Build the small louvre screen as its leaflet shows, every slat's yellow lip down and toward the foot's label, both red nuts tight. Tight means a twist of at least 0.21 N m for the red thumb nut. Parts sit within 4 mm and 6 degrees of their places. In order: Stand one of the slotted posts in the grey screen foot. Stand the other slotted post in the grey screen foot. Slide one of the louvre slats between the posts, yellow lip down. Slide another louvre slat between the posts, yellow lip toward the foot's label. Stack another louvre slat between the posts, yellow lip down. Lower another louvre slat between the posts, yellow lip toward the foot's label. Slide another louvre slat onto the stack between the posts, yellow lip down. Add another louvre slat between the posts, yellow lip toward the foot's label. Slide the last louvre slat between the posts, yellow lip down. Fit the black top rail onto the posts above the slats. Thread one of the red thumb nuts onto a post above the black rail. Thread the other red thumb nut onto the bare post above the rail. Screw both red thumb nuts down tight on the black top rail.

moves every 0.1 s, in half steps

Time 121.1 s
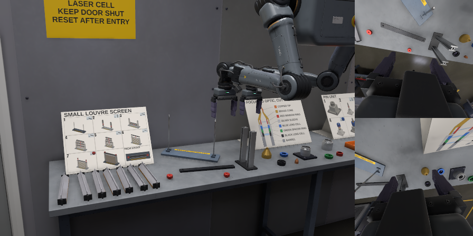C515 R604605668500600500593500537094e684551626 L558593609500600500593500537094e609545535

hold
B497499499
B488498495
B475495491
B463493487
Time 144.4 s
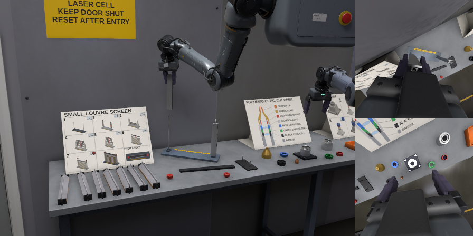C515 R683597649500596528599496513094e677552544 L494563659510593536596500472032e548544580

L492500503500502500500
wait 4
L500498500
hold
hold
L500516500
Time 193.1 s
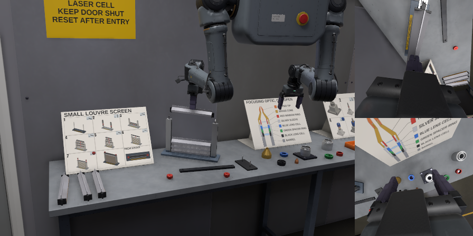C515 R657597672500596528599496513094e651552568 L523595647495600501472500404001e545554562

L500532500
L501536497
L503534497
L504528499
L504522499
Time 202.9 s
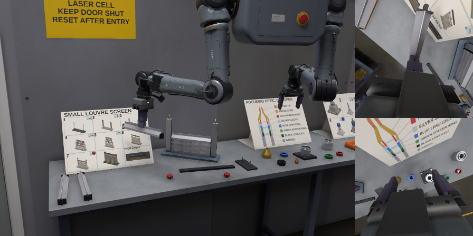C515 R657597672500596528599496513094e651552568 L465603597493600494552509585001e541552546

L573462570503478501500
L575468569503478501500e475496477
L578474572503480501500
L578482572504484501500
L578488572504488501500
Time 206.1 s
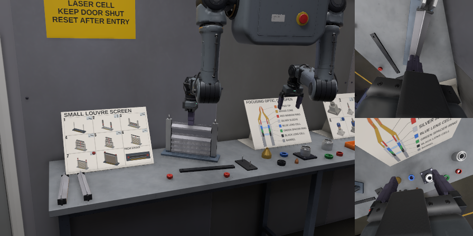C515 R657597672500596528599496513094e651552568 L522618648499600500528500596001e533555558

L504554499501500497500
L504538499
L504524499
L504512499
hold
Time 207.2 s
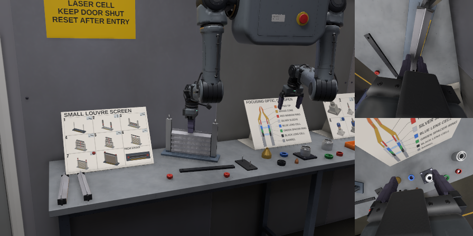C515 R657597672500596528599496513094e651552568 L523626647500600500528500596022e535555560

hold
L497496499
L496484489
L491474474
L479478446499502498500
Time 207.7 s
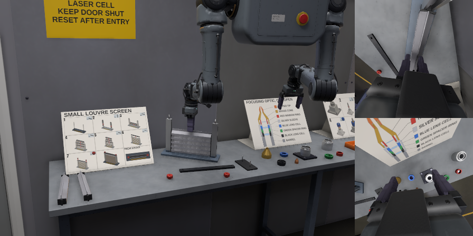C515 R657597672500596528599496513094e651552568 L521623645500600500528500596022e535554557

L466486421497504499500
L454494406496506501500
L444498407492508503500
L435500412491510503500
L427500419491514503500
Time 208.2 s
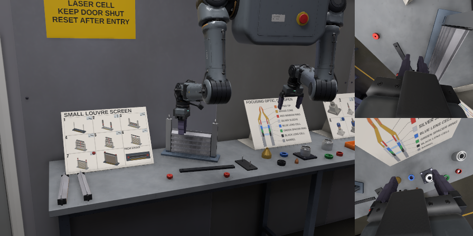C515 R657597672500596528599496513094e651552568 L510621623499600496533504594022e539551540

L421500426492516501500
L419498431492516501500
L416498434492516503500
L412498435495516504500
L412496437496514501500
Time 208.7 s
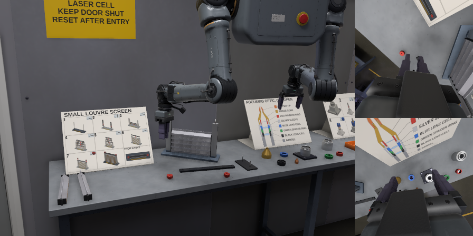C515 R657597672500596528599496513094e651552568 L485620602496599489548512587022e543550538

L415496439496514501500
L414496437496514501500
L414496435496514501500
L414496437498512501500
L416496436500512500500
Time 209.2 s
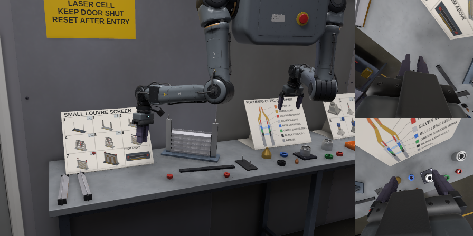C515 R657597672500596528599496513094e651552568 L462619584494599487559514579022e541552545

L416496436502514499500
L416494434502514499500
L416494434502514499500
L416496436502514499500
L416496436504514499500
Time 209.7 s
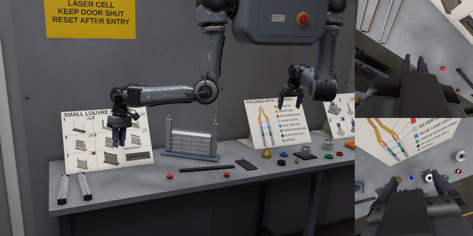C515 R657597672500596528599496513094e651552568 L439618566494599490570511571022e529554554

L416496436504516499500
L416496436504518499500
L419496437503518497500
L427496443503516497500
L437496452504514499500
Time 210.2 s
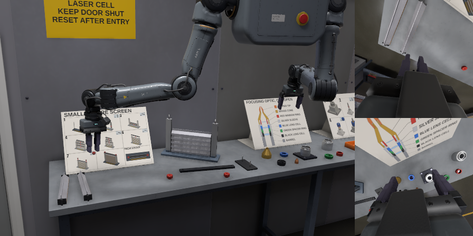C515 R657597672500596528599496513094e651552568 L416617549496600495580506559022e506550553

L457498466502510499500
L474498480502506499500
L488500489500504500500
hold
hold
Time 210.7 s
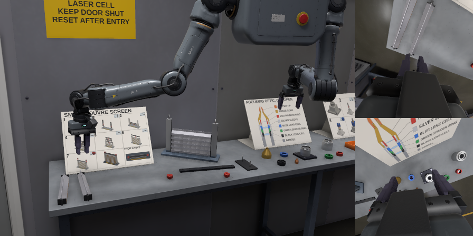C515 R657597672500596528599496513094e651552568 L409617544497600497584505554022e498546551

hold
hold
hold
hold
L501500497
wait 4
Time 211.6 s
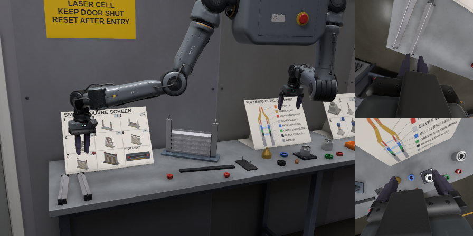C515 R657597672500596528599496513094e651552568 L410617544496600497584505554022e498546551

R500510500e500510500 L500510500e496506495
R500524500e500526500 L500524500e496522495
R499540498e500538500 L500538500e497536499
R500548500e506542498 L499548503e497540499
R501550502e506542498 L498550501e497540499
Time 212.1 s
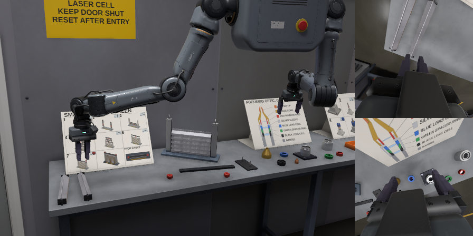C515 R657603672500596528599496513094e652559568 L410624544497600497584505554022e498552550

R500544500e502542499 L500544500e500540500
R498540501e500540500 L500542500e500540500
R500538500e500540500 L502540499e500540500
R500536500e496540501 L500536500e501540502
R500526500e490540501 L500526500e501542504
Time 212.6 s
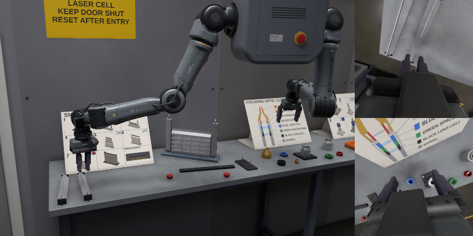C515 R657616672500596528599496513094e652570568 L409637544497600497584505554022e498564550

hold
hold
hold
hold
hold
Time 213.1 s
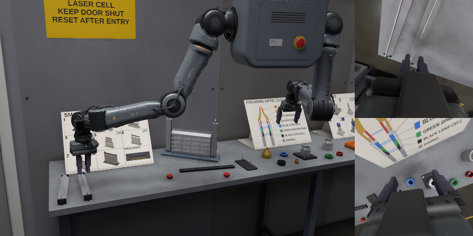C515 R657617672500596528599496513094e651573568 L409638544497600497584505554022e498567550

L500500500502506499500
L501500502503512497500
L501500502503516497500
L499500503503520497500
L501502502503516497500
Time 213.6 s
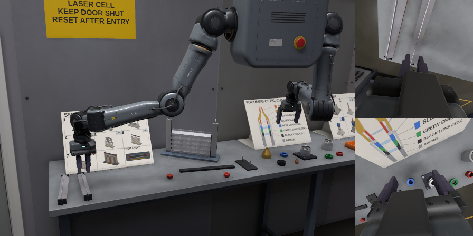C515 R657617672500596528599496513094e651573568 L410638544498600499590502544022e496566550

L501500502503510497500
hold
hold
hold
hold
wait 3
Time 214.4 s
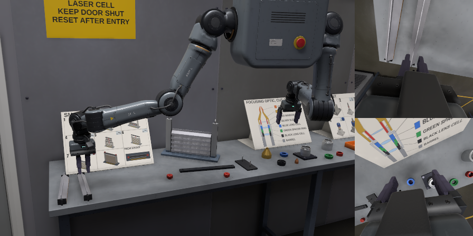C515 R657617672500596528599496513094e651573568 L410638544500600501592500540022e495565550

L496512508
L491524518
L487534530
L483540536
L484544533
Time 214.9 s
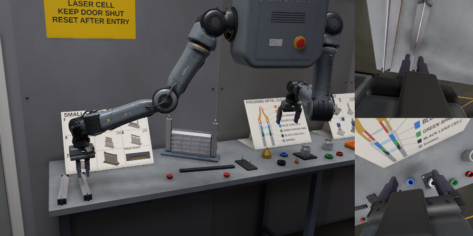C515 R657617672500596528599496513094e651573568 L407647551500600501592500540022e491563550

L488542525
L495534515
L498522507498502501500
L499510503
hold
